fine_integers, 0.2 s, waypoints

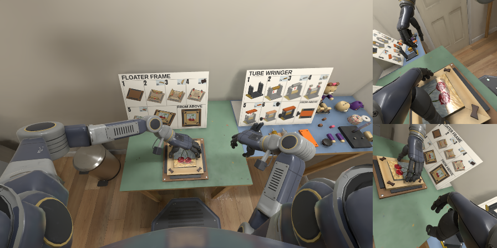R 345 -245 117, 0 0 -100, 82 58 0, 38, tips 15 20 124, 24 73 125, 7 73 125, -10 40 66, -21 39 59. L 355 -8 46, -22 -5 -97, 1 100 -6, 96, tips 15 19 119, 21 -112 120, 4 -113 122, -12 -113 118, -28 -110 98. Base. Camera 103 -3 711, 54 -3 -84, -5 -100 0
34496,-24501,11719,-14446,-27855,54,3810,1502,2021,12445,2392,7323,12536,655,7340,12533,-963,4015,6586,-2120,3881,5941,35527,-767,4619,-278,-29140,801,9600,1546,1854,11942,2134,-11240,12043,419,-11288,12193,-1236,-11349,11821,-2807,-11028,9817,0,0,0

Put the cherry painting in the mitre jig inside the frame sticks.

34497,-24496,11721,-14446,-27854,50,3814,1488,2033,12445,2392,7339,12539,650,7421,12529,-966,4011,6593,-2106,3882,5946,35458,-649,5562,-273,-29310,686,9600,1533,2072,11847,2130,-11339,11953,417,-11458,12105,-1235,-11514,11657,-2848,-11161,9632,9,1,0
